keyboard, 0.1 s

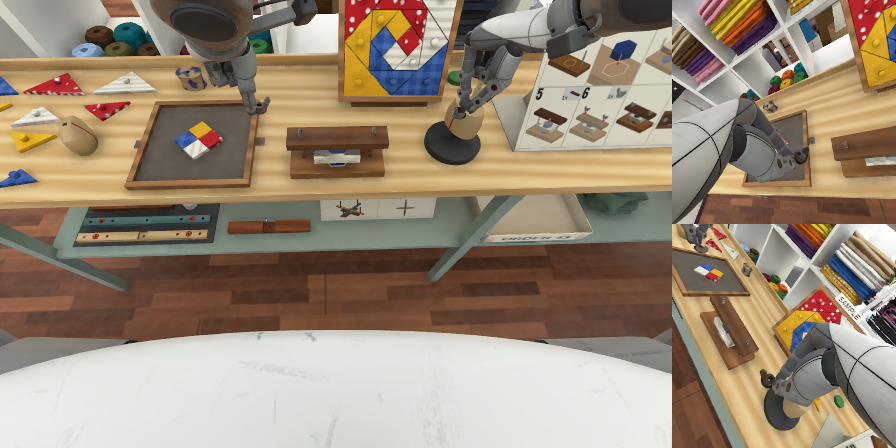R 210 316 386, 0 100 0, -52 0 86, 0, tips 17 42 134, 18 56 136, 7 49 68, -11 47 60. L -139 318 385, -1 100 0, 44 0 -90, 0, tips 17 -41 134, 18 -55 136, 7 -49 68, -11 -47 60. Base. Head 0 62. Camera 1389, 0 88 47, 100 0 0

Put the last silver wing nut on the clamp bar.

B 0 4 0.1
